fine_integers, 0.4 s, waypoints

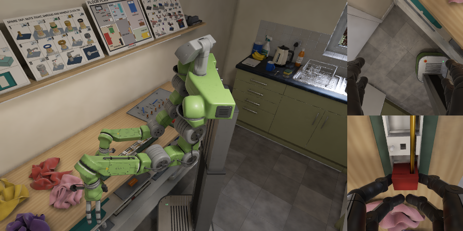R 583 48 916, 23 21 -95, -76 65 -4, 33, tips 18 -23 147, 18 25 147, -18 8 142, -18 -9 143. L 480 423 1146, 0 0 -100, 0 -100 0, 126, tips 18 74 147, 18 -74 147, -18 -74 147, -18 74 147. Base. Camera 225 993 2068, -6 -80 -60, -100 4 5
58317,4819,91600,-11871,25785,1361,3259,1808,-2329,14738,1842,2530,14678,-1842,779,14219,-1842,-854,14253,48039,42296,114600,31413,-2,-27,12610,1842,7399,14658,1842,-7408,14654,-1842,-7408,14654,-1842,7406,14655,0,0,0

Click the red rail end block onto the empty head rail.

58235,4703,92038,-11601,24789,2241,1717,1809,-1122,14341,1842,715,14164,-1842,808,14231,-1842,-888,14268,47996,42232,114621,31423,-2,-37,12610,1842,7399,14658,1842,-7408,14654,-1842,-7408,14654,-1842,7406,14654,2,5,3
